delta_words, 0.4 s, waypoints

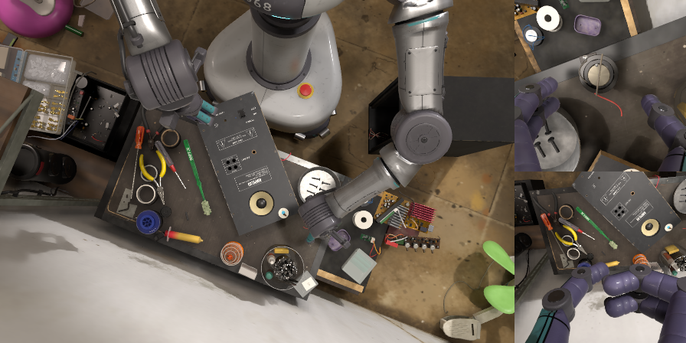R -102 610 141, 0 100 0, 93 0 -36, 0, tips 0 0 96, 8 7 72, -8 7 72. L 141 930 -49, 18 97 -19, -72 0 -69, 56, tips 0 34 96, 8 -33 97, -8 -33 97. Camera 989, 0 100 8, 100 0 0

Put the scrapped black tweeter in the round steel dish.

R right 0t500500500i500500500m500500500 L down 3 tipaway 0 open 1t500500500i500500500m500499500
